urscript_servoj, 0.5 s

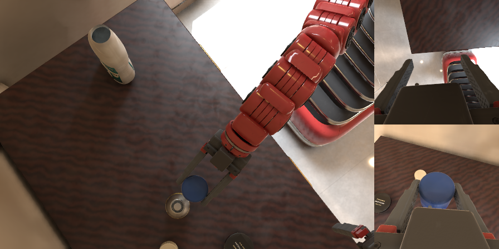R joints 21 21 -26 12 -28 -21 2, 857 -11 235, 79 16 -59, 21 -98 1, 55. L joints 42 36 -21 4 13 -40 5, 681 257 287, 0 0 -100, 0 -100 0, 80. Torso joints 785. Camera 871 -25 1035, -10 -13 -99, -80 60 1
servoj([0.3627, 0.3585, -0.4468, 0.2141, -0.4801, -0.3729, 0.0377]) # right
rq_move(80) # right
servoj([0.7251, 0.6204, -0.3632, 0.0765, 0.2205, -0.6946, 0.0916]) # left
rq_move(0) # left
set_torso([0.785])

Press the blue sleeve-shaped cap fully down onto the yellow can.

servoj([0.3706, 0.4062, -0.4199, 0.1632, -0.3906, -0.3435, 0.1207]) # right
rq_move(111) # right
servoj([0.7233, 0.6211, -0.3616, 0.0768, 0.2220, -0.6960, 0.0912]) # left
set_torso([0.784])
